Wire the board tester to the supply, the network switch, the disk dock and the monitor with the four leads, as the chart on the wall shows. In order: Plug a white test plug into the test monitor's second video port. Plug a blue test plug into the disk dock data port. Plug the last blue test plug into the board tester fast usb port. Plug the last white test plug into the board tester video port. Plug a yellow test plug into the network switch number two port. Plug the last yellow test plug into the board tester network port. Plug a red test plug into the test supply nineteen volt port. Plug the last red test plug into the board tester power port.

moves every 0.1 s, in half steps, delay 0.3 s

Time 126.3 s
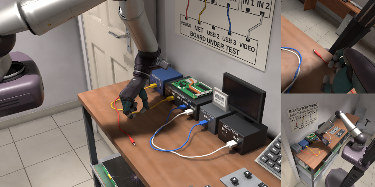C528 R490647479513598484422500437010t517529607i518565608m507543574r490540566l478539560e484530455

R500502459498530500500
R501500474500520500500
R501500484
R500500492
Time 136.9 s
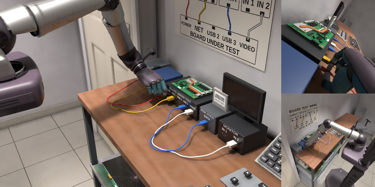C528 R513653523529594483555469422000t519536606i519555608m507545562r490543556l478542551e469546497

R511496506t500510495i502490494
R513496509502504500500t500512493i503488492
R514498509500504500500t501514492i503486490
R516498511500506500500t502516490i504484488
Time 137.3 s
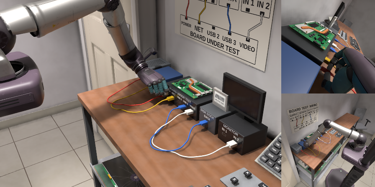C528 R514653523529594483554469422000t519536606i519555608m507545562r490543556l478542551e469547497

R518500512t503518489i504482487
R514498509500504500500t504519488i505480485
R511498506
hold
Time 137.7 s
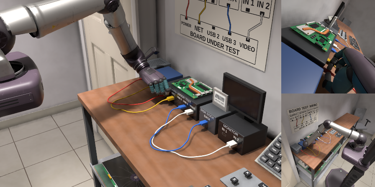C528 R515653524528594482553469421000t517536606i519555608m507545562r490543556l478542551e469548497

hold
hold
R504496503500498500500
R500494500500496500500
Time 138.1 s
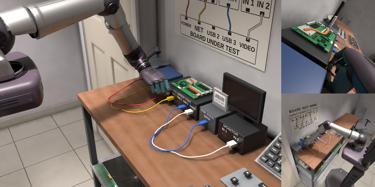C528 R516653525527594481551469420000t517536606i519555608m507545562r490543556l478542551e469550497

R495494497500494500500
R491494494502494500500
hold
R493496494500496500500
hold
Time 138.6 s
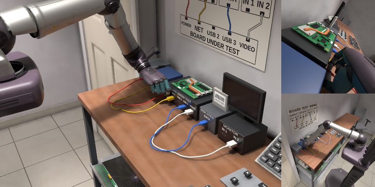C528 R516653525528594482553469421000t518536606i519555608m507545562r490543556l478542551e469549497

hold
hold
R496496497t501515491i504485489
R496494497t500505498i501494497
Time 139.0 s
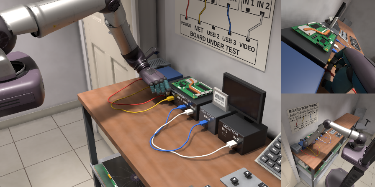C528 R516653524528594482554469422000t519536606i519555608m507545562r490543556l478542551e469547497

R492482500502500500500t500499500i500501500
R484468501504500501500t500497500i500503500
R476458495512502502500t500495499i500505499
R472454486522502504500t499493501i499508499m500499505r500499502l500500503
R475460474533504509500t499497501i499506500m500498507r500498506l500499503
R479468465543504511500m500498508r500499504l501498506
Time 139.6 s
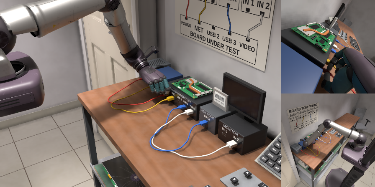C528 R515652525528594483554470422001t519535606i519556608m507545562r490543556l478542551e469546496

R488476459549506512500m499500506
R498484459551506512500m499500505r500500502l500500503
R506490458551508512500l500500502
R512496460551508510500m500500502r500500502
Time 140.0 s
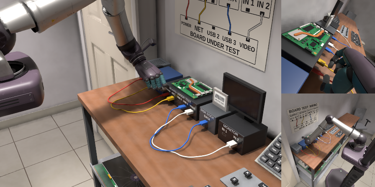C528 R511646523525597496554483417008t518530607i518563608m507543569r490541561l478540555e471535489

R514500464547508510500r500500502l501499502
R509504467541508508500r500500502
R505506475531506506500r500500502
R502506480524506505500
